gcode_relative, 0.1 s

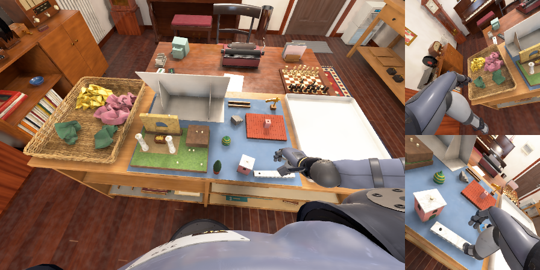R 311 -374 97, 0 1 -100, 98 -19 0, 41, tips 15 19 124, 24 75 125, 7 75 125, -10 40 66, -21 39 59. L 397 463 464, 0 0 -100, -100 0 0, 96, tips 15 12 123, 21 -106 124, 4 -106 125, -13 -107 122, -28 -104 102. Base. Head -11 56. Camera 119 -14 707, 55 -11 -83, -20 -98 0

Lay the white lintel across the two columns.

T1 G91 G1 X-1.7 Y-0.4 Z-8.9 A-0.2 B0.1 C-0.5 S41.5
